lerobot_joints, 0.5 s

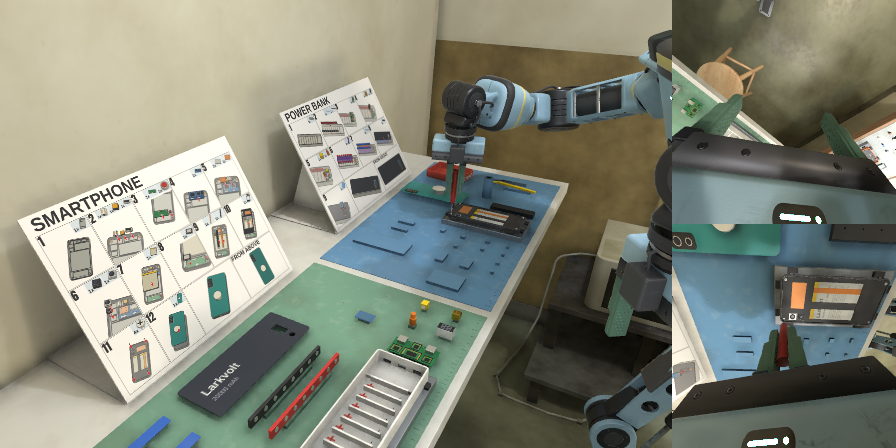R joints 67 53 -45 109 -112 105 138, 459 -320 913, 0 -1 -100, -100 9 0, 11. L joints 124 93 -90 138 -80 100 -119, 290 389 1041, 0 0 -100, -25 97 0, 110. Torso joints 454. Base. Camera 530 855 1418, 16 -87 -46, -98 -17 0
{"right_j1.pos": 67.5, "right_j2.pos": 52.6, "right_j3.pos": -45.4, "right_j4.pos": 108.5, "right_j5.pos": -111.8, "right_j6.pos": 104.7, "right_j7.pos": 138.5, "right_grip.pos": 10, "left_j1.pos": 124.1, "left_j2.pos": 93.1, "left_j3.pos": -89.8, "left_j4.pos": 138.3, "left_j5.pos": -80.3, "left_j6.pos": 99.6, "left_j7.pos": -119.2, "left_grip.pos": 100, "t1.pos": 453.6, "forward.pos": 0.0, "left.pos": 0.0, "turn_left.pos": 0.0}

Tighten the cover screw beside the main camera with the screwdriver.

{"right_j1.pos": 66.3, "right_j2.pos": 51.9, "right_j3.pos": -43.8, "right_j4.pos": 108.4, "right_j5.pos": -112.5, "right_j6.pos": 105.6, "right_j7.pos": 163.8, "right_grip.pos": 3, "left_j1.pos": 124.1, "left_j2.pos": 93.1, "left_j3.pos": -89.8, "left_j4.pos": 138.3, "left_j5.pos": -80.3, "left_j6.pos": 99.6, "left_j7.pos": -119.2, "left_grip.pos": 100, "t1.pos": 453.6, "forward.pos": 0.0, "left.pos": -0.1, "turn_left.pos": 0.0}
